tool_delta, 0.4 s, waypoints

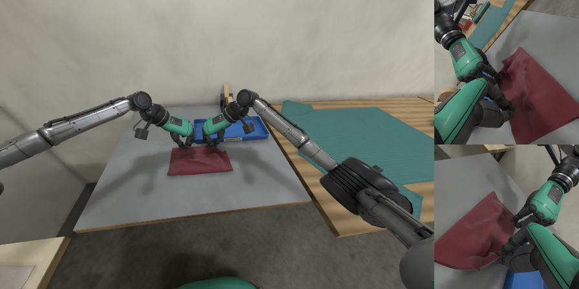R -6 397 414, -3 99 14, -99 -1 -13, 0, tips 14 38 125, 23 48 125, 6 49 126, -11 43 56, -22 42 51. L -113 395 399, -2 99 13, -99 0 -12, 0, tips 14 -40 125, 23 -48 125, 7 -50 126, -10 -40 65, -21 -39 59. Base. Camera 431, 2 69 72, 100 -3 0

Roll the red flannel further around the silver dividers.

Rt502520494i498493497m499491495r500500500l501499500 L494507499502507500528t500519500i503477502m501480501r500500501l500500500 B500500500
